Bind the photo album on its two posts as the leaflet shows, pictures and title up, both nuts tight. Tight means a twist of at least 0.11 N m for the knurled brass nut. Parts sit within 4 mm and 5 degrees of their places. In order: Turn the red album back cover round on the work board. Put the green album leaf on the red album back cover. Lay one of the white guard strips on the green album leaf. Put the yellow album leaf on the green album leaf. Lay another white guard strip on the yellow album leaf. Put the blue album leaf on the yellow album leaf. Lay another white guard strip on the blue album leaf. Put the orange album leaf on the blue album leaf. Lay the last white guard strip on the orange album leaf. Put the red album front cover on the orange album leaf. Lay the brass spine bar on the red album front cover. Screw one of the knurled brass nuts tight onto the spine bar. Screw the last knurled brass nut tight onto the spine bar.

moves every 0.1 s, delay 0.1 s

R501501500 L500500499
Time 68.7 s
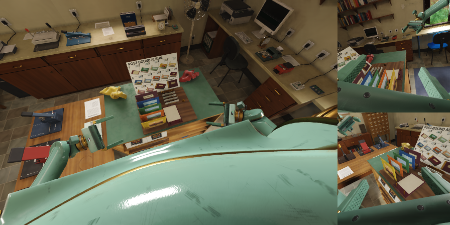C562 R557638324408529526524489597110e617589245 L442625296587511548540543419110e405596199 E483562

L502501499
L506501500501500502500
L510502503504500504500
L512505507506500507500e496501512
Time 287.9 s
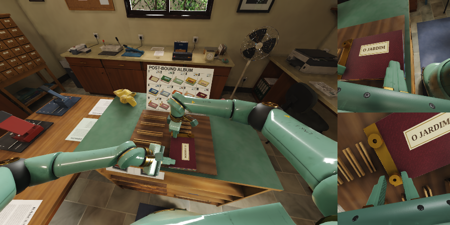C546 R510629337500600499488499401032e576564310 L507627299576563513478545413000e396582271 E493546

R500500500500448501500
R500500499500448501500
R500501499500448500500
R500501500500448500500
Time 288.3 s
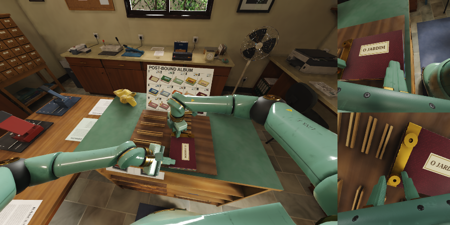C546 R510629337500600499562499421032e575559311 L507627299576564513478545413000e396582271 E493546

R500501500500449501500
R500501500500449501500
R500501500501448501500
R500500500501448500500
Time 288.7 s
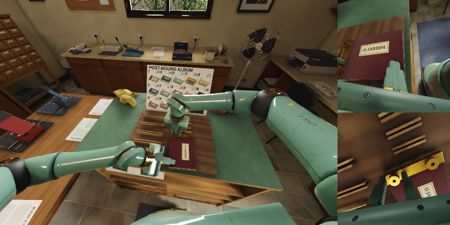C546 R510628337500600500599500487032e575554313 L507627299576563513478545413000e396582271 E493546

R500501500500448500500
R500501500500449500500
R501501500500448501500
R500501500500448501500
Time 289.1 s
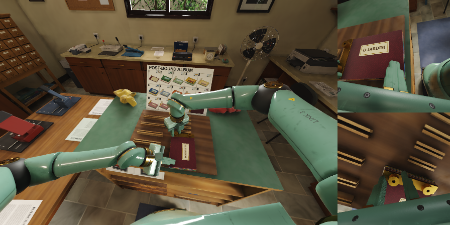C546 R510628337500600500579500561032e574549314 L507627299576563513478545413000e396582271 E493546

R500501500500448500500
R500501500500448500500
R500500500500449500500
R500500500500449501500
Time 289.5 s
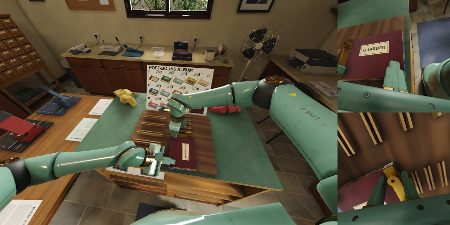C546 R510628337500600501513499599032e572545314 L507627299576563513478545413000e396582271 E493546

R500501500500448501500
R500501499500448500500
R500501500500448500500
R500501500500448500500
